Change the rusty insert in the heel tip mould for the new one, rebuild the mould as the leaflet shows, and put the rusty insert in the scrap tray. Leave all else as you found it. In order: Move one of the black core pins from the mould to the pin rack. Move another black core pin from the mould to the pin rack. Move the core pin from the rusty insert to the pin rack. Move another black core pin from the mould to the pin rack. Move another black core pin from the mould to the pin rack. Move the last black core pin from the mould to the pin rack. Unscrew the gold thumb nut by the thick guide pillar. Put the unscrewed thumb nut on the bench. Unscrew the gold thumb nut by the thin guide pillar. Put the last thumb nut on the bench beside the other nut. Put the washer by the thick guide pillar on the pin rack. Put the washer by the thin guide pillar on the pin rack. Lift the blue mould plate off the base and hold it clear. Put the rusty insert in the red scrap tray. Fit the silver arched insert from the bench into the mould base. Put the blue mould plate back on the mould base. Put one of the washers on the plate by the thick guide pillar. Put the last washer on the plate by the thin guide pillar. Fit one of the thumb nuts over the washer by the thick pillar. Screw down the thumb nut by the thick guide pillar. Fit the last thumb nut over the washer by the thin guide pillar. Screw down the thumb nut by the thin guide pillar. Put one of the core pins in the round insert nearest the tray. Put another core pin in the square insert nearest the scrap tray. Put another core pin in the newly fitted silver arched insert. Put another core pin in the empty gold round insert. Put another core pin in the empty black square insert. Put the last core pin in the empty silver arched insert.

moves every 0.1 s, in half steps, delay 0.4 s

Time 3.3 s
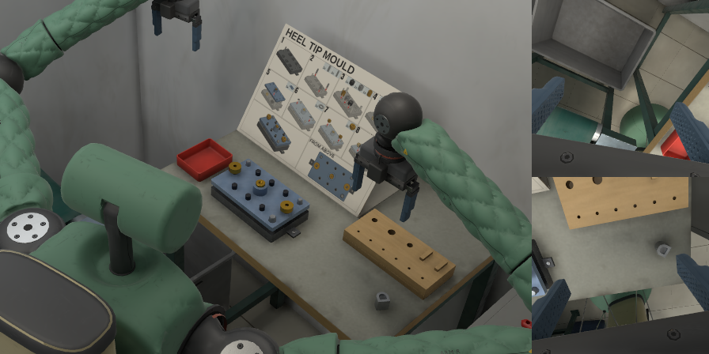C541 R571767535501600501571500430110e639749437 L458771685500600499584500445110e357769632

R497498496
hold
hold
hold
R500496496
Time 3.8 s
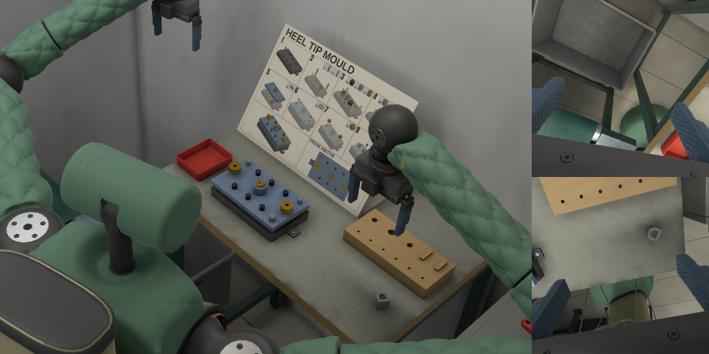C541 R568767528501600501568500427110e639749430 L458771686500600499584500445110e357769632

R498494495
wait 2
R498498499
R487500507
R476500517
R463502524
